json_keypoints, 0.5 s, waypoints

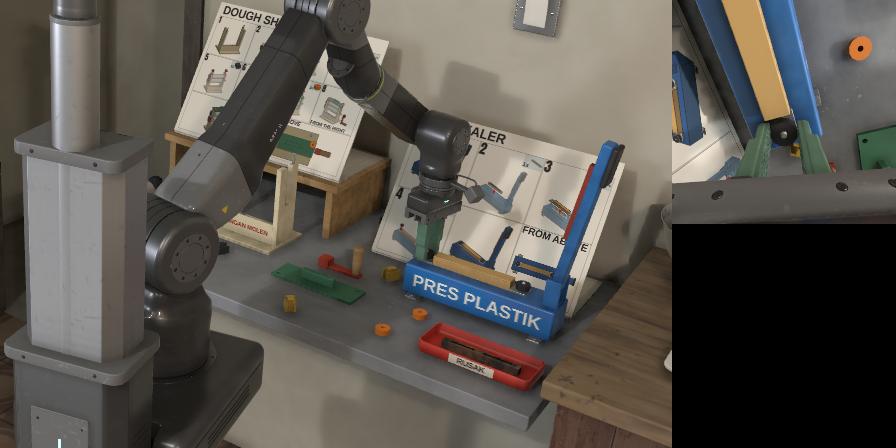R 571 -289 81, 0 0 -100, -91 41 0, 25. Base. Camera -1113 -568 866, 88 24 -40, 30 -95 10
{"arm": {"points": [570.6, -289.2, 201.5, 591.3, -298.4, 81.5, 549.9, -279.5, 81.5]}, "base": [0.0, 0.0, 0.000]}

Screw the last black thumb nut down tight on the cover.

{"arm": {"points": [570.3, -290.1, 201.7, 589.9, -309.8, 81.6, 550.9, -269.5, 81.8]}, "base": [0.0, 0.1, 0.000]}
